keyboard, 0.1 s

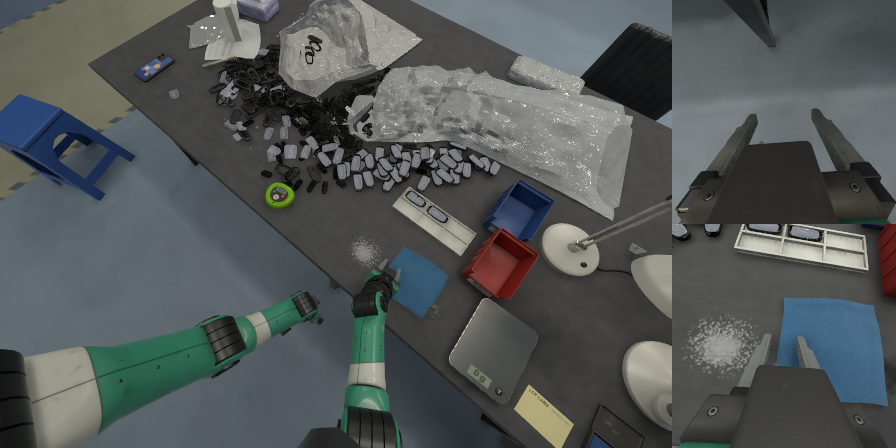R 167 776 162, 39 77 51, 80 0 -60, 36. L -86 937 44, 0 100 0, 76 0 -65, 80. Base. Camera 1543, 0 93 36, 100 0 0

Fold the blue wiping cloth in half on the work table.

R> d1 r1 s1 x15
